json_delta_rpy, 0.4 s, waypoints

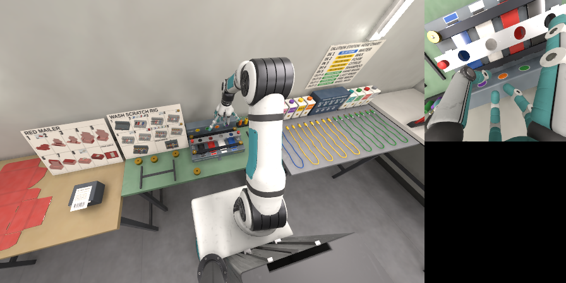R 616 -51 163, 1 10 -99, 97 25 4, 34, tips 0 -25 147, 113 -37 129, 14 20 147, -15 20 147, -109 -36 133. Base. Head -14 54. Camera 13 169 837, 56 -14 -81, -25 -97 0

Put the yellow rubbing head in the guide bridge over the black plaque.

{"arm": {"position": {"x": 39.9, "y": -153.3, "z": 0.4}, "rotation": {"roll": 3.8, "pitch": -1.7, "yaw": 11.8}, "grip": 0.22, "thumb": {"thumb_x": 0.0, "thumb_y": 0.3, "thumb_z": 0.4}, "index": {"index_x": 0.8, "index_y": -0.5, "index_z": -0.6}, "middle": {"middle_x": 0.0, "middle_y": 0.2, "middle_z": 0.0}, "ring": {"ring_x": 0.1, "ring_y": -0.1, "ring_z": 0.3}, "little": {"little_x": -4.0, "little_y": -1.0, "little_z": -4.0}}, "base": {"forward": -0.2, "left": 0.0, "turn_left": 0.0}}
